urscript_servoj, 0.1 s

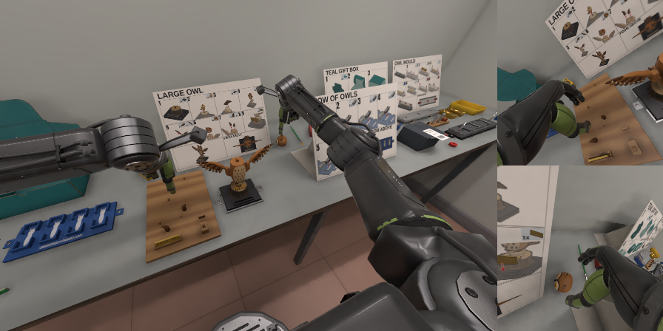R joints 80 33 -58 44 35 -78 53, 688 -434 99, 1 1 -100, 68 -73 0, 77, tips 15 1 124, 23 93 126, 7 93 125, -10 40 66, -21 39 60. L joints 104 26 -94 113 65 -88 93, 472 42 153, 0 -1 -100, -100 -9 0, 41, tips 15 -19 124, 24 -75 125, 6 -75 125, -10 -40 66, -21 -39 60. Torso joints 330. Base. Camera 101 -32 504, 68 -27 -68, -37 -93 0
servoj([1.3903, 0.5759, -1.0126, 0.7596, 0.6192, -1.3581, 0.9296]) # right
rq_move(50) # right
set_thumb([0.015, 0.001, 0.124]) # right
set_index([0.023, 0.093, 0.126]) # right
set_middle([0.007, 0.093, 0.125]) # right
set_ring([-0.010, 0.040, 0.066]) # right
set_little([-0.021, 0.039, 0.060]) # right
servoj([1.8182, 0.4535, -1.6386, 1.9753, 1.1386, -1.5443, 1.6311]) # left
rq_move(145) # left
set_thumb([0.015, -0.019, 0.124]) # left
set_index([0.024, -0.075, 0.125]) # left
set_middle([0.006, -0.075, 0.125]) # left
set_ring([-0.010, -0.040, 0.066]) # left
set_little([-0.021, -0.039, 0.060]) # left
set_torso([0.330])
set_base([0.000, 0.000, 0.0000])

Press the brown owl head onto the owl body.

servoj([1.3567, 0.5761, -1.0097, 0.7595, 0.6108, -1.3276, 0.9449]) # right
set_thumb([0.015, 0.000, 0.125]) # right
rq_move(144) # left
set_index([0.024, -0.074, 0.125]) # left
set_middle([0.006, -0.076, 0.125]) # left
set_little([-0.022, -0.039, 0.059]) # left
set_base([0.000, 0.000, 0.0003])
